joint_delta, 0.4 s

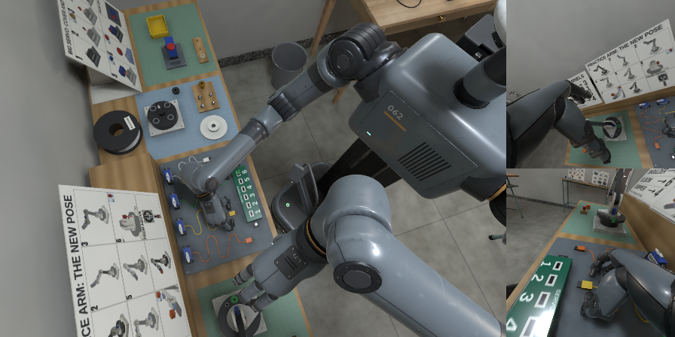R joints 9 21 -7 87 62 -83 -37, 474 -198 -1, -37 21 -90, 60 79 -6, 15, tips 17 24 107, 26 69 109, 6 44 75, -13 40 67. L joints 96 48 -59 98 -108 94 -112, 522 -21 462, 0 0 -100, -100 0 0, 96, tips 17 13 122, 29 -106 123, 6 -107 125, -18 -107 121. Torso joints 755. Camera 568 -50 993, -25 -21 -94, -75 66 5

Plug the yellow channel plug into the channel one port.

R501500500497500501498492t500505500i500495499m500500500r500499499 L500500500499500500500500
